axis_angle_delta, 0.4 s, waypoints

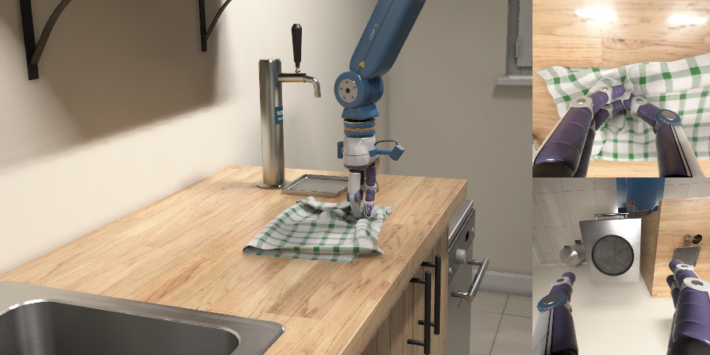R 532 -233 1334, 0 0 -100, 0 100 0, 126, tips 0 -75 146, 12 74 147, -12 74 147. L 482 394 940, 0 -1 -100, 0 100 -1, 0, tips 0 11 145, 12 -3 146, -12 -2 146. Camera 76 1709 1340, 40 -88 -23, -91 -41 -4

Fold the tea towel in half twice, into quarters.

right position: 0.0 0.0 0.0
left position: 0.0 -0.1 -0.8; rotation: -1.00 -0.04 0.06 3.8; thumb: 0.0 -1.7 -0.9; index: 0.0 1.2 -0.6; middle: 0.0 1.3 -0.6
